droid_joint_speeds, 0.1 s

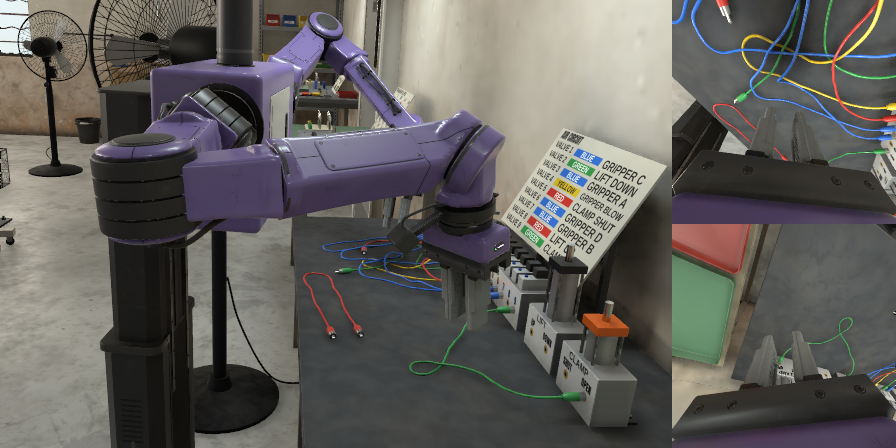R joints 143 91 41 122 -55 -100 18, 427 -359 213, 14 14 -98, -70 72 0, 23. L joints 161 60 -7 128 -43 -57 -72, 351 300 118, -10 -28 -95, 94 -34 0, 23. Torso joints 828. Base. Camera 305 -1079 541, -6 95 -30, 100 8 5

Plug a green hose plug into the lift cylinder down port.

[-0.01, -0.01, -0.01, 0.00, -0.02, 0.03, -0.01, 0.75, -0.21, 0.15, 0.25, 0.02, -0.14, -0.27, -0.21, 0.75, 0.006, 0.000, 0.000, 0.00]
